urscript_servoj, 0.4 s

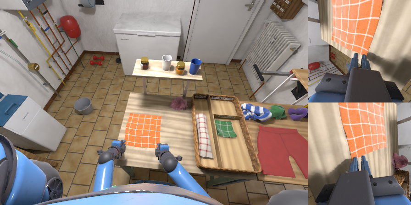R joints -44 -19 99 -20 -43 -42, 379 1 54, 61 26 -75, 78 0 63, 13. L joints 14 -29 107 18 -42 -114, 377 239 53, 63 -6 -78, -78 0 -63, 13. Torso joints 801. Base. Head 6 54. Camera 103 7 917, 58 6 -81, 10 -99 0
servoj([-0.7668, -0.3235, 1.7337, -0.3459, -0.7520, -0.7257]) # right
rq_move(220) # right
servoj([0.2360, -0.4992, 1.8588, 0.3166, -0.7307, -1.9924]) # left
rq_move(220) # left
set_torso([0.801])
set_base([0.000, 0.000, 0.0000])
set_head([0.1003, 0.9460])

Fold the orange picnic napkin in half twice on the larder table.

servoj([-0.7550, -0.3026, 1.7582, -0.3021, -0.8258, -0.7675]) # right
rq_move(112) # right
servoj([0.2281, -0.4780, 1.8888, 0.2765, -0.8164, -1.9416]) # left
rq_move(112) # left
set_base([0.000, 0.000, 0.0001])
